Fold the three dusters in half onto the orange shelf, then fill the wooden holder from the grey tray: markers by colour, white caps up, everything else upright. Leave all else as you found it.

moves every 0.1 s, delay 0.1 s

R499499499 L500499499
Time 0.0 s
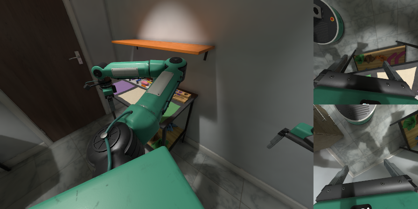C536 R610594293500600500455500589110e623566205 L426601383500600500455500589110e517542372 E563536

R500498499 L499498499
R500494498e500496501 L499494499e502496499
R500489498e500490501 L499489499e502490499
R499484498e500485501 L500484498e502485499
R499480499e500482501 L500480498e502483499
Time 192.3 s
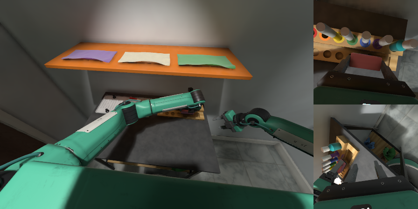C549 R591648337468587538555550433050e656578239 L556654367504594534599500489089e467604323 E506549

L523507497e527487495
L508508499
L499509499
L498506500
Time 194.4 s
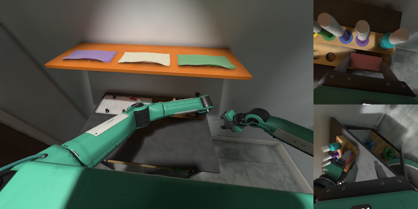C549 R591648337468587538555550433050e656578239 L565663367504594534599500489089e474603320 E506549

L499499499
hold
hold
hold
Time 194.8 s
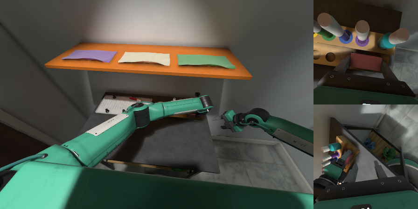C549 R591648337468587538555550433050e656578239 L565663366504594534599500489089e474602320 E506549

hold
hold
L499499499500500500514
L499499499500500500512
hold
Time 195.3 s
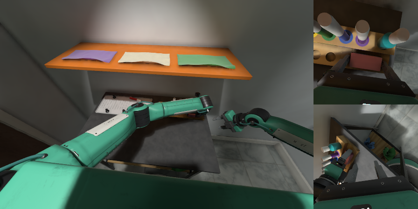C549 R591648337468587538555550433050e656578239 L565663366504594534599500489101e474603320 E506549

hold
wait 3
L498494498
L498488497
L498482495
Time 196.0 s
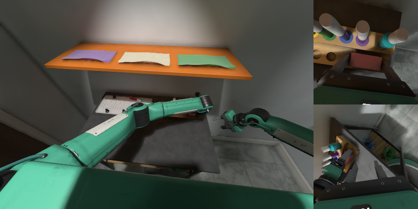C549 R591648337468587538555550433050e656578239 L565661366504594534599500489101e473602321 E506549

L496478494500500500496
L489478495499503500500
L480482496498507501494
L468489497497511501494
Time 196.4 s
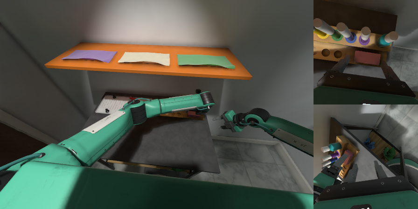C549 R591648337468587538555550433050e656578239 L561653364505594533599500484094e467600325 E506549

L457495498496514502494
L452497500495516502494
L452497500495517502494
L452497499495518502494
